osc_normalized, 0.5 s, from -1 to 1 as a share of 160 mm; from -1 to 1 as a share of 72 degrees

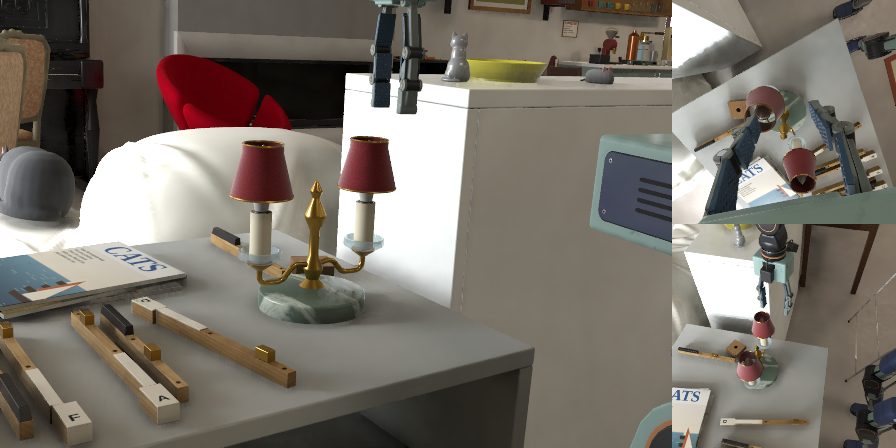R 553 99 298, 0 0 -100, -100 7 0, 70. Camera -404 650 384, 87 -43 -23, -43 -90 5

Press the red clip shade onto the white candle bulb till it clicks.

[-0.472, -0.088, 0.089, 0.000, 0.000, 0.000, -0.01]
